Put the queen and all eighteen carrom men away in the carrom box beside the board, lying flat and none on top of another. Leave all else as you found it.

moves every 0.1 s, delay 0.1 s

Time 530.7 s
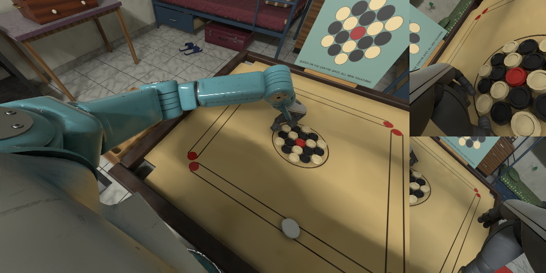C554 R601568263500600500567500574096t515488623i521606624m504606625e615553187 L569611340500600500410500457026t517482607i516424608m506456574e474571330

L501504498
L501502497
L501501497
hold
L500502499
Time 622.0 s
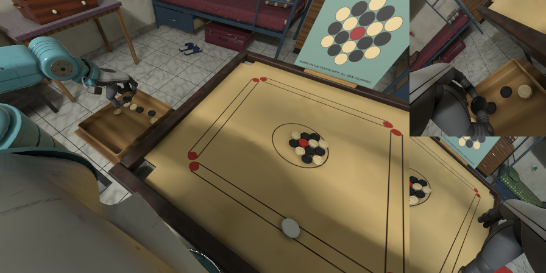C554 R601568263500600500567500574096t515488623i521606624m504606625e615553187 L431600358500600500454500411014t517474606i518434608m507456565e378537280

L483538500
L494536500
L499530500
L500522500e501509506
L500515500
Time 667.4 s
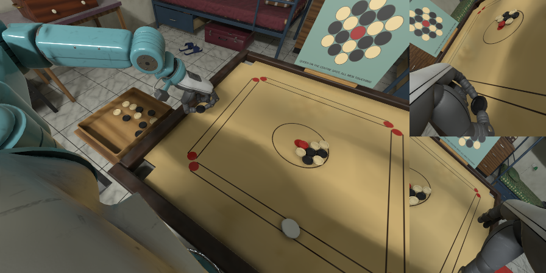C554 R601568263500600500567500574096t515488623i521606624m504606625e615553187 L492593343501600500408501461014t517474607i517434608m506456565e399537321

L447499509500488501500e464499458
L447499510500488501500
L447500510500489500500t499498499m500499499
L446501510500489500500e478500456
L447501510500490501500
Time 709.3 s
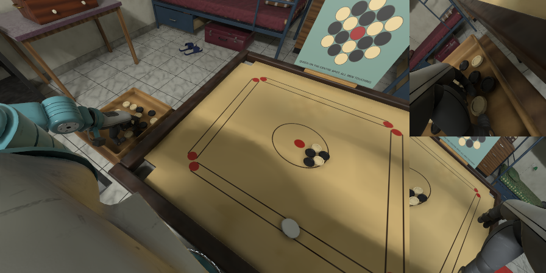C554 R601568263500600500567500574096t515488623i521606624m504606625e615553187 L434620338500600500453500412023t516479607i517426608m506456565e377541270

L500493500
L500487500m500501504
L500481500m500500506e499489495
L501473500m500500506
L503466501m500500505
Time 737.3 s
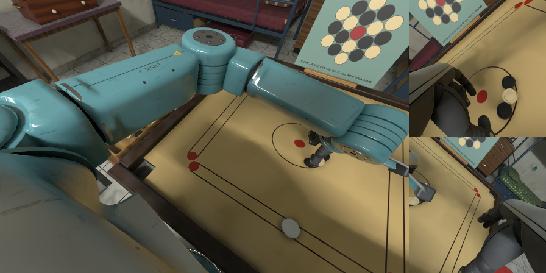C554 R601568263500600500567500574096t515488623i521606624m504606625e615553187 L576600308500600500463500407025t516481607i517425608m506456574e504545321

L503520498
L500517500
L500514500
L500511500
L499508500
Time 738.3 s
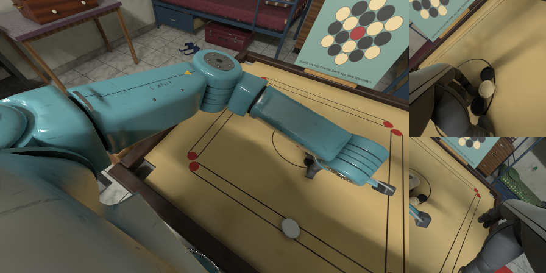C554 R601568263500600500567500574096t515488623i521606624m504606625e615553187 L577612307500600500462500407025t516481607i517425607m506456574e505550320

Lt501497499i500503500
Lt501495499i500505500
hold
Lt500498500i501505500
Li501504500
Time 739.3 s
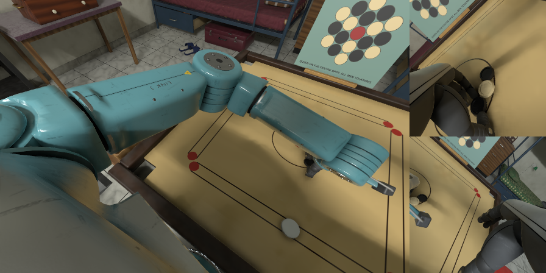C554 R601568263500600500567500574096t515488623i521606624m504606625e615553187 L577612307500600500462500407016t517476606i517433607m506456574e505550320

L501492500i500503499
L500490500t501497499i501504499m500500497
L500489500m500500497
L500487501t500497499m500500497
L497483502m500500497
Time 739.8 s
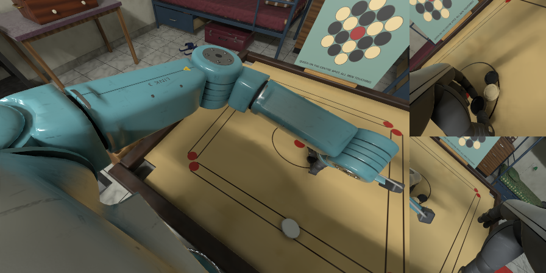C554 R601568263500600500567500574096t515488623i521606624m504606625e615553187 L577606307500600500462500407014t517474606i518434607m506456569e505548320

L493478505
L485476510m500500497
L474480517e477486521
L465485522
L458490525500501501500
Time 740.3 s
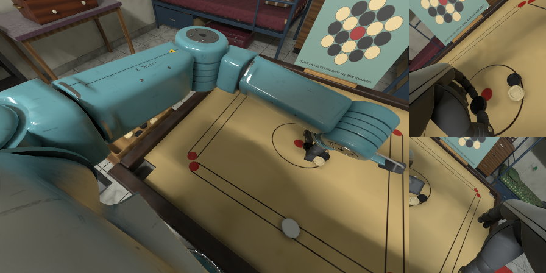C554 R601568263500600500567500574096t515488623i521606624m504606625e615553187 L567596313501600500462500407014t517474607i518433608m506456565e495542329

L455493526500504501500
L453495526500506501500e447493525
L452496524500508501500
L451498523499510501500
L451500522499511500500e433496512
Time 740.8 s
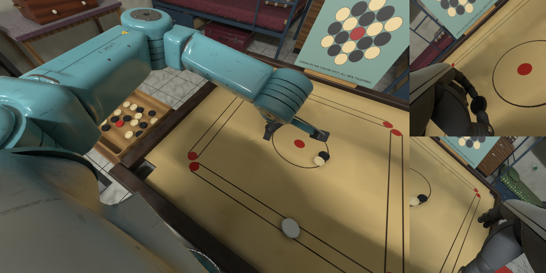C554 R601568263500600500567500574096t515488623i521606624m504606625e615553187 L542593327500600500451500413014t517474607i518433608m506456565e466540342

L450500521500513500500
L449499519500515501500
L448500518500516501500
L449500517500516500500
L449500515500517500500
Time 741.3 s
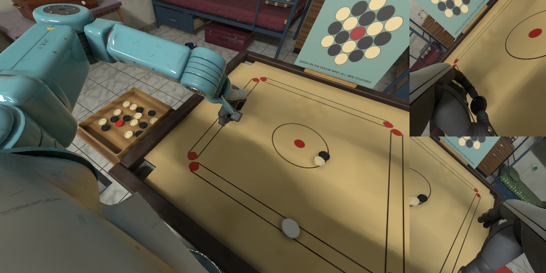C554 R601568263500600500567500574096t515488623i521606624m504606625e615553187 L515593336500600500430501429014t517474607i518434608m506456565e427538338

L448500513499518500500
L447500512499518501500
L447499510500519501500
L447499509500519500500
L446500508500518500500e460500454
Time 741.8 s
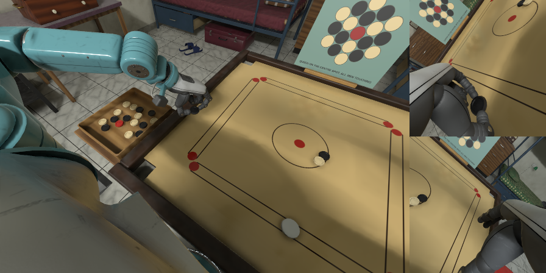C554 R601568263500600500567500574096t515488623i521606624m504606625e615553187 L487593342500600500410500456014t517474607i518434608m506456565e395536317

L446501506500518500500
L447501504500518500500
L447501503500517501500e481503465
L446501501500516501500
L446501499500514501500
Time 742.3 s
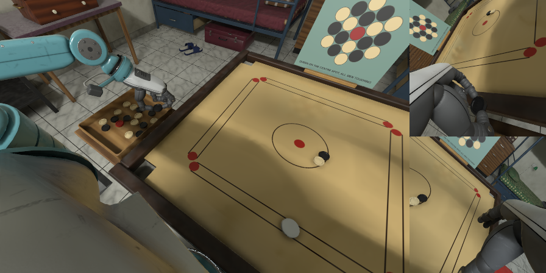C554 R601568263500600500567500574096t515488623i521606624m504606625e615553187 L459593344501600500401501485014t517474607i518434608m506456565e382538296

L446502497499512501500
L446503496499511501500e493506475
L446506494500510501500
L447509493500507502500
L450516492499505502500
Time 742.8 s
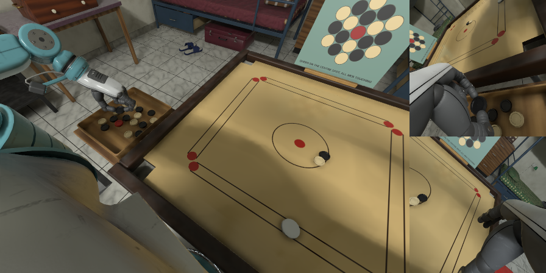C554 R601568263500600500567500574096t515488623i521606624m504606625e615553187 L430595342501600501400501502014t517474607i518434608m506456565e378540281

L456526493
L468533495e499510492
L482537497
L494536499
L499531500
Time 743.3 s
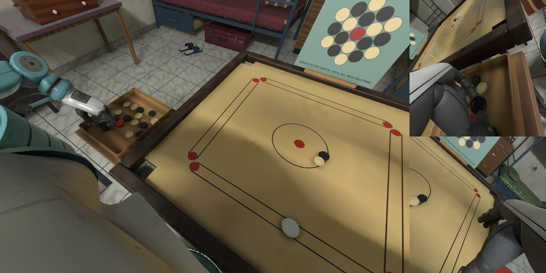C554 R601568263500600500567500574096t515488623i521606624m504606625e615553187 L417613340500600500400500505014t517474607i518434608m506456565e378545279

L500522500
L500515500
L500510500
L500506500
L500504499
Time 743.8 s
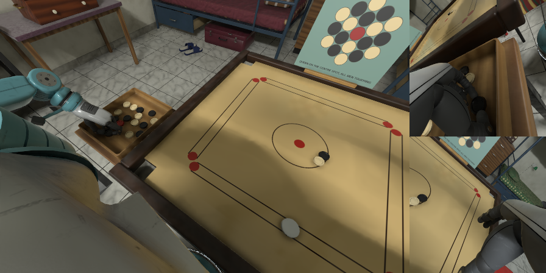C554 R601568263500600500567500574096t515488623i521606624m504606625e615553187 L417620340500600500400500505014t517474607i518434608m506456565e379547280

hold
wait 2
Lt500499499i500502499
Lt501500500i500501500
Lt500501500i500499500
Lt500502500i500498500
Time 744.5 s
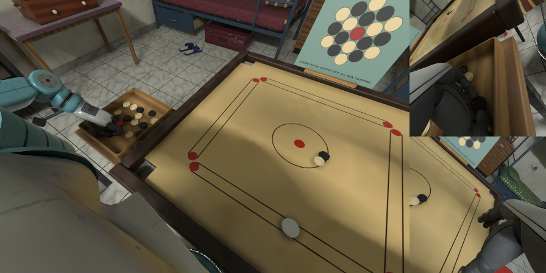C554 R601568263500600500567500574096t515488623i521606624m504606625e615553187 L417621339500600500400500504015t517474607i518433608m506456565e379547280

Lt499503500i500498500
Lt499503500i500497500
Lt499503500i499496500
hold
Lt500501500i500497500
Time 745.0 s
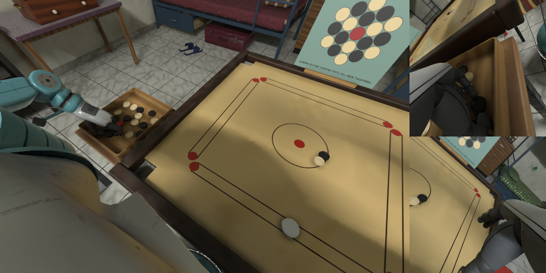C554 R601568263500600500567500574096t515488623i521606624m504606625e615553187 L417621339500600500400500504021t516478607i517429607m506456565e379547280

Li500498500
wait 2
L500497500
L500493501i500501500
L500486500m500500503
L500480500m500500506
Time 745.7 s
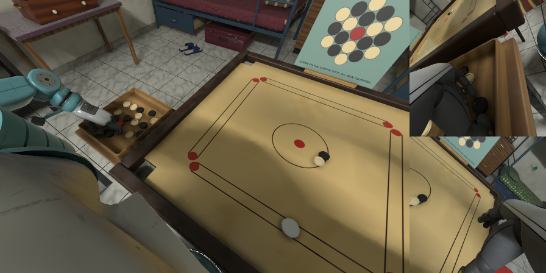C554 R601568263500600500567500574096t515488623i521606624m504606625e615553187 L417619340500600500400500504022t516479607i517427607m506456565e378547280

L500472500m500500506
L503466499m500500505
L513463498m500500503e499493494
L525463496m500500502
L538471494
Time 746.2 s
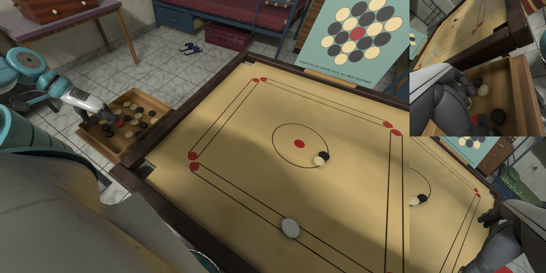C554 R601568263500600500567500574096t515488623i521606624m504606625e615553187 L420601339500600500400500504022t516479607i517428607m506456573e377541277

L547480493500501499500
L552490492
L554495492500502499500
L554497492e506499528
L554498492500502499500t500502500i499497500
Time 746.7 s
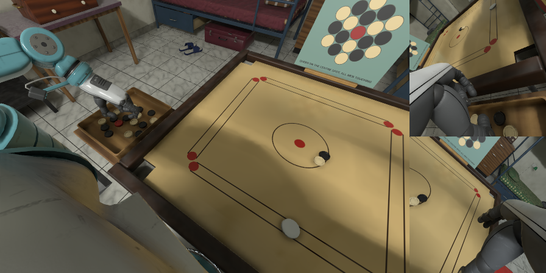C554 R601568263500600500567500574096t515488623i521606624m504606625e615552187 L445594335500600500400500507022t516479607i517428607m506456574e379538286

L554498491500503499500
L554499491500504500500
L554499493500503500500e521500543
Re501502502 L553499493500503499500
L554500493500503499500
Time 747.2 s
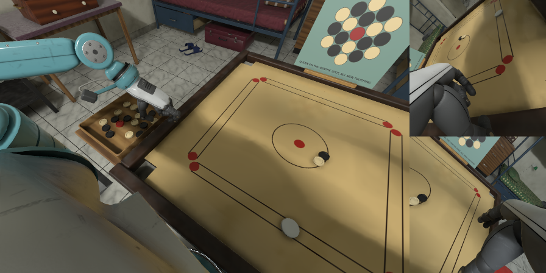C554 R601568263500600500567500574096t515488623i521606624m504606625e615553187 L474593330499600500401499512025t516481607i516425607m506456574e389536308

L553498492501504499500
L553501491500504499500
L554501492500504499500
L553499492500503500500e549499536
L553499492500503500500
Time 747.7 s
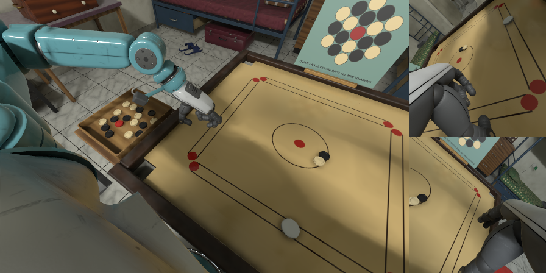C554 R601568263500600500567500574096t515488623i521606624m504606625e615553187 L503593326500600500402500519025t516481607i516425607m506456574e412537331

L553500492500503499500e554497527
L553502492500504499500
L553500493501504499500
L552499492501503499500
L552500492500502500500
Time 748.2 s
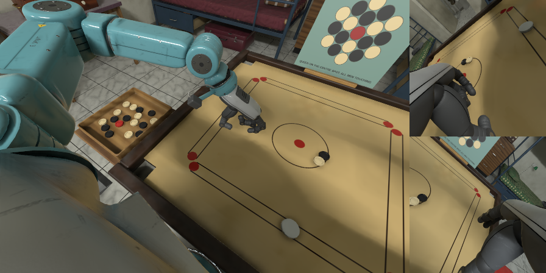C554 R601568263500600500567500574096t515488623i521606624m504606625e615553187 L531593322500600500403500525025t516481607i516425607m506456574e441537342

L553501493500502500500e555499503
L554501494500502499500
L554501494501502499500
L554502492
L553503492500501499500e551503487
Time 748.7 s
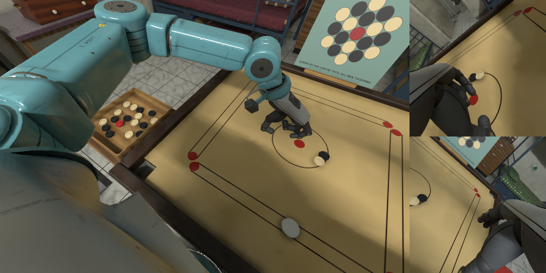C554 R601568263500600500567500574096t515488623i521606624m504606625e615553187 L559594318499600500404499529025t516481607i516425607m506456574e470538341

L553505492
L552507493
L547511493
L539515495501500499500
L526521498
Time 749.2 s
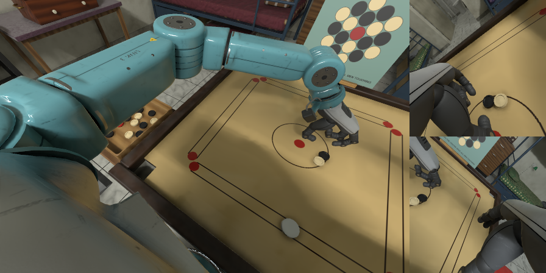C554 R601568263500600500567500574096t515488623i521606624m504606625e615553187 L586597314499600499404500530025t516481607i516425607m506456574e495542329

L514523500
L505521501
L501516501
hold
L499503500
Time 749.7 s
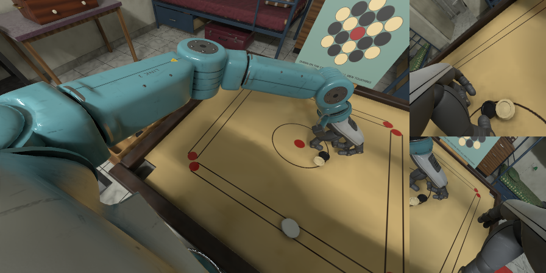C554 R601568263500600500567500574096t515488623i521606624m504606625e615553187 L592607313500600500404500530025t516481607i516425607m506456574e499548326

hold
hold
hold
L500505500e501499500
L499510500
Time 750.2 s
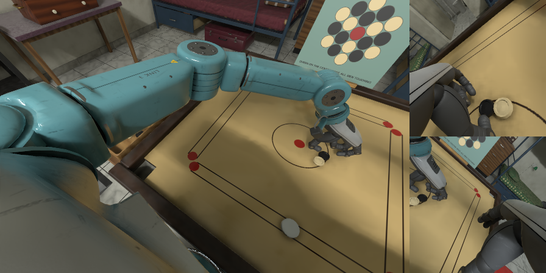C554 R601568263500600500567500574096t515488623i521606624m504606625e615553187 L591608313500600500404500529025t516481607i516425607m506456574e499548326

L499511499
L499508499
L500505499
L500504500
hold
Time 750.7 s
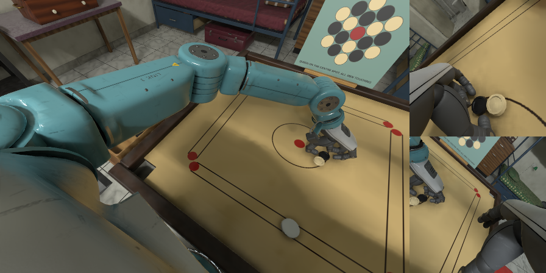C554 R601568263500600500567500574096t515488623i521606624m504606625e615553187 L591612313500600500404500530025t516481607i516425607m506456574e499550325

hold
Lt500497500i500502501
Lt500495500i500505501
hold
Li501505500
Li501505500
Lt501498500i501505500
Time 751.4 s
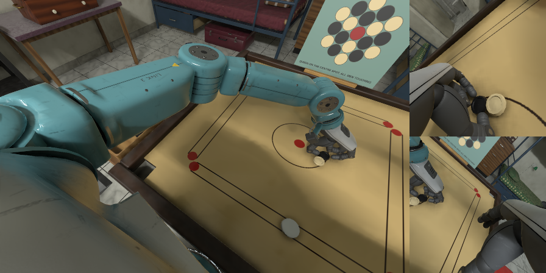C554 R601568263500600500567500574096t515488623i521606624m504606625e615553187 L591612313500600500404500529018t516476607i517430608m506456574e499550326

Lt501498500i501505500
Lt500501500i500501500
Lt500499499i500502499m500500498
Lt500498499m500500497
Lt500496499i500504499m500500497
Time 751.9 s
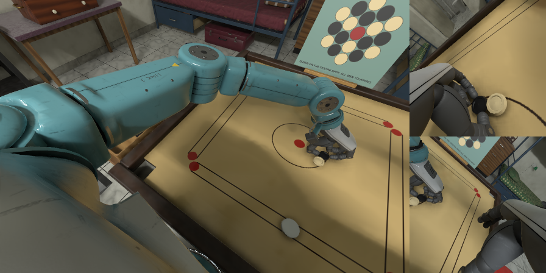C554 R601568263500600500567500574096t515488623i521606624m504606625e615553187 L591612313500600500404500529016t517476606i518434607m506456573e499550326

L500497500m500500497
L500494500t500497499m500500497
L500491500m500500497
L500490500m500500497
L500488500
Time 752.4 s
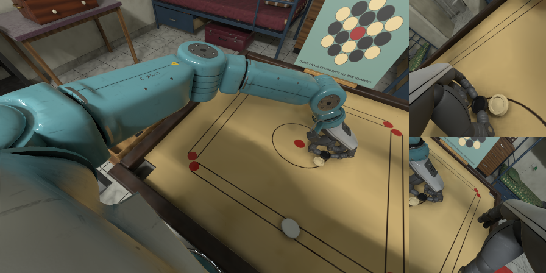C554 R601568263500600500567500574096t515488623i521606624m504606625e615553187 L591609313500600500404500529014t517474606i517434608m506456568e498548326

L499485501m500500497
L496480504
L491477508
L482478516
L473481523e473487519
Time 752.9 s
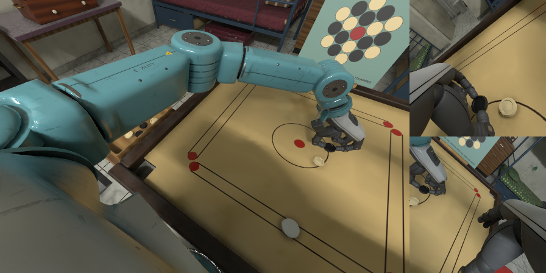C554 R601568263500600500567500574096t515488623i521606624m504606625e615553187 L588600315500600500404500529014t517474607i517433608m506456564e493543330

L465486529500499500500
L461491531500498501500
L458494531499496501500
L457496530499494500500e456495515
L455498529500491500500
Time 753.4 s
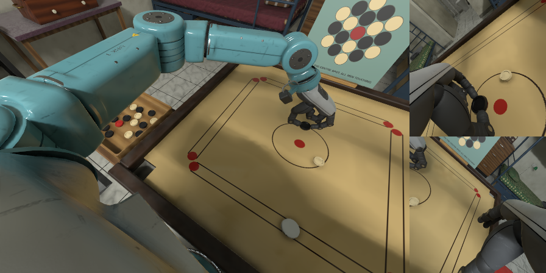C554 R601568263500600500567500574096t515488623i521606624m504606625e615553187 L568594331500600500403500525014t517474607i517433608m506456564e472539340

L455498528500489501500
L454498527500487501500
L453499525500485501500
L451499523500484500500e451494499
L450500521499483500500
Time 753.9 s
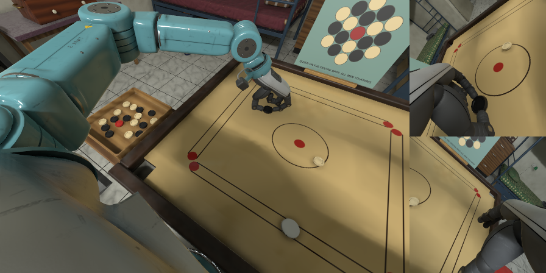C554 R601568263500600500567500574096t515488623i521606624m504606625e615553187 L544593345500600500400500502014t517474607i517433608m506456564e446537343

L450500519499481500500
L449501517500481501500
L448501514500481501500
L448500512500481501500
L448500509500480501500
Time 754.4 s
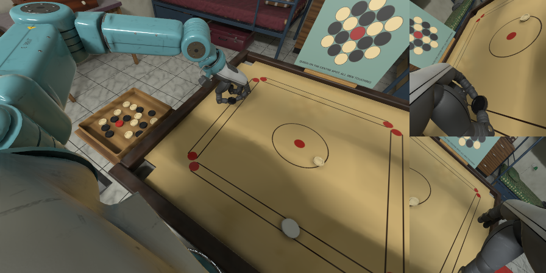C554 R601568263500600500567500574096t515488623i521606624m504606625e615553187 L517593354500600500405500468014t517474607i517433608m506456564e420537336

L448500508500480500500
L447500506500481500500t498498499i501505498m500499500
L446500504500481501500
L447500501500481501500
L447501498500481500500e464501462
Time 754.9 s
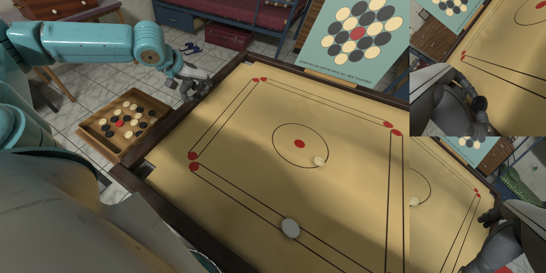C554 R601568263500600500567500574096t515488623i521606624m504606625e615553187 L489593357500600500423500437014t516474607i517433608m506455564e398537320

L447501495499482500500
L447501493499483501500e469503456
L448500491500485501500
L448502489500487500500
L448505488499489501500e479499448
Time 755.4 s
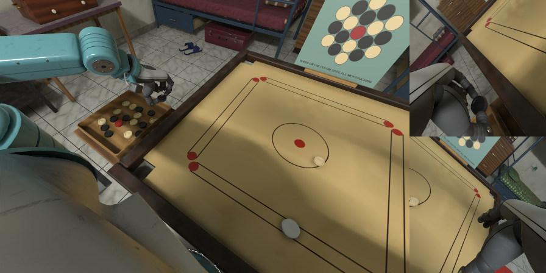C554 R601567263500600500567500574096t515488623i521606624m504606625e615553187 L461593353501600500446501416014t516474607i517433608m506455564e382536295

L448505487500490501500
L450507485500492500500
L451511484500495500500e493494448
L455519485
L461527486499499500500
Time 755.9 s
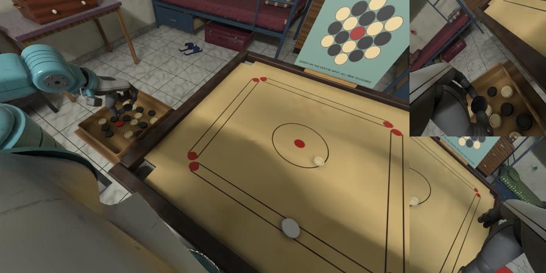C554 R601568263500600500567500574096t515488623i521606624m504606625e615553187 L434597346500600501458501409014t516474607i517433608m506455564e376535268

L475534490e500505483
L489537495e500511499
L497534499e500508509
L499527500500500501500
L500519500
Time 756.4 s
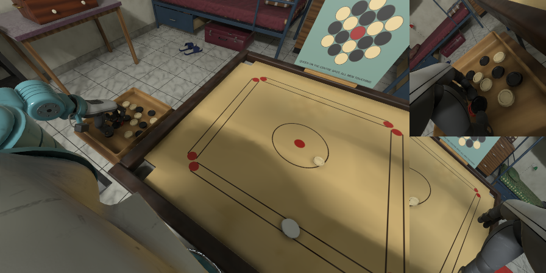C554 R601568263500600500567500574096t515488623i521606624m504606625e615553187 L425615342500600499458500409014t516474607i517434608m506455564e377537267

L501513500
L500508499
L500505500
L500503500
hold
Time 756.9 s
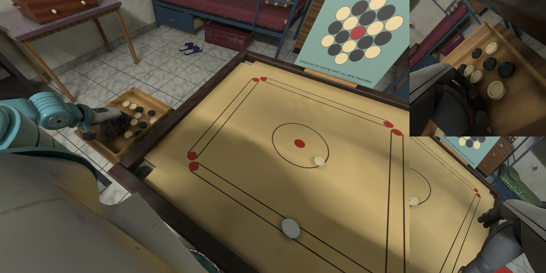C554 R601568263500600500567500574096t515488623i521606624m504606625e615553187 L425620342500600500458500409014t516474607i517434608m506455564e377540268

hold
Lt501499499i501504498
Lt500499500i500502500
Lt500501500i500499500
hold
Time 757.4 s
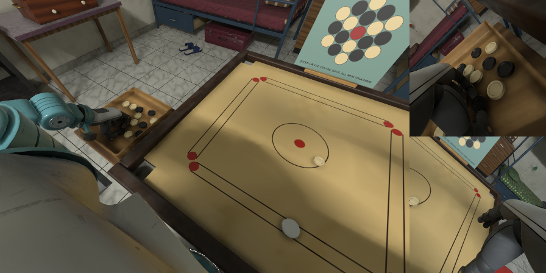C554 R601568263500600500567500574096t515488623i521606624m504606625e615553187 L425620342500600500458500409016t516475607i517432608m506455564e377540267

Lt499502500i500498500
Lt499503500i500497500
Lt499504500i499496500
Li499496500
Li499496501
hold
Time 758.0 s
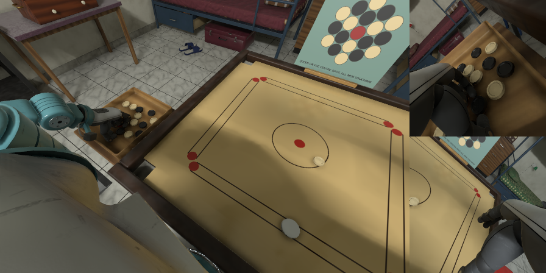C554 R601568263500600500567500574096t515488623i521606624m504606625e615553187 L425620342500600500458500409023t515479607i517428608m506455564e377540268

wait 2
L500497500
L500493500
L500486500m500501502
L500478500t501499500i500501500m500501505
L502471500i500501499m500501507
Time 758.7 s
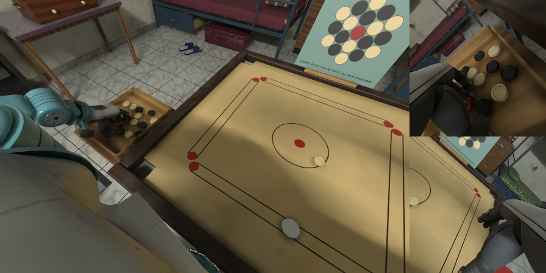C554 R601568263500600500567500574096t515488623i521606624m504606625e615553187 L425616342500600500458500409023t515480607i516426608m506456566e377538267

L505466502m500500506
L515463506m500500504e500488504
L527464510m500500503
L540472514500502499500
L548482517500503499500
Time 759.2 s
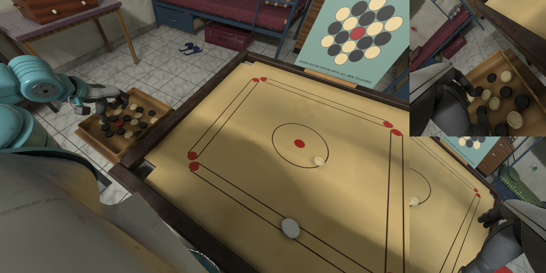C554 R601568263500600500567500574096t515488623i521606624m504606625e615553187 L436597346500600500457500409021t516478607i517427607m506457574e377531273

L553490517501504500500e509512554
L554494514501505500500t500503499i500498500
L554495512500507500500
L553496510500508500500t500502500
L554498507500508500500
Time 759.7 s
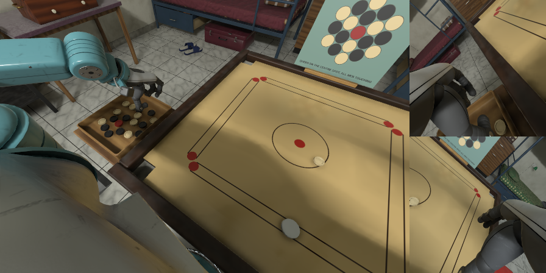C554 R601567263500600500567500574096t515488623i521606624m504606625e615553187 L464593353500600500448500415025t516481606i517426607m506457574e385535302

L555499504500509500500
L555500502500510500500
L555500501501511499500
L556500498501511499500
L556500495500511500500e544500534
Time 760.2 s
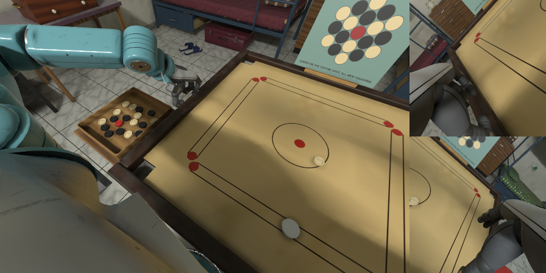C554 R601567263500600500567500574096t515488623i521606624m504606625e615553187 L493593354500600500433500425025t516481607i517426607m506457574e405537326

L555500493500511500500
L554499490500512499500
L554501488500511499500e547501523
L554500485500511499500
L553498483501511500500
